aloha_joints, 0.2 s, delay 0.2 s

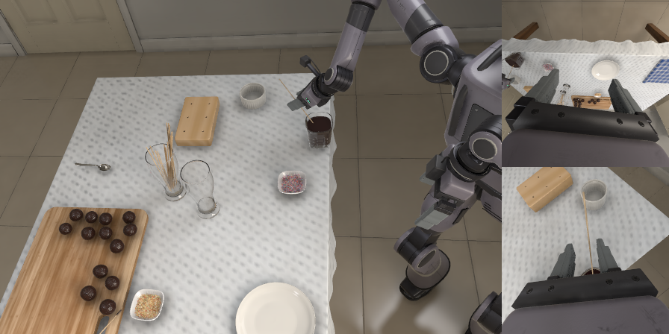R joints 38 119 -75 134 -143 66 122, 228 -597 907, 17 -66 -73, -97 -26 0, 41. L joints 117 15 -82 96 -72 84 -150, 390 -29 1147, 20 -28 -94, 82 57 0, 94. Torso joints 360. Camera 908 230 1968, -31 -54 -78, -77 62 -12
[2.044, 0.257, -1.427, 1.667, -1.258, 1.467, -2.625, 1.00, 0.660, 2.070, -1.302, 2.340, -2.502, 1.158, 2.127, 0.44, 0.360]

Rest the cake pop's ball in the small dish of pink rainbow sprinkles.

[2.044, 0.257, -1.427, 1.667, -1.258, 1.467, -2.625, 1.00, 0.662, 2.062, -1.335, 2.343, -2.538, 1.154, 2.178, 0.32, 0.360]
